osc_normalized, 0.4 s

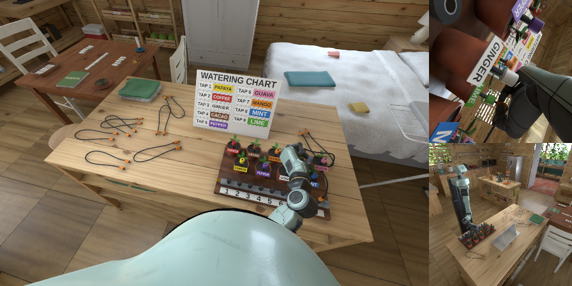R 590 -238 963, 78 -60 -16, 62 79 2, 0, tips 22 41 129, 25 67 131, 8 54 75, -13 51 67. Base. Camera 102 18 1548, 59 15 -79, 25 -97 0

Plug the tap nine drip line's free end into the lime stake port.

[-0.002, 0.000, -0.014, 0.000, 0.000, 0.000, 1.00, -0.001, 0.011, -0.004, 0.002, -0.009, -0.004, 0.000, 0.000, 0.000, 0.000, 0.000, 0.000, 0.000, 0.000, 0.000]
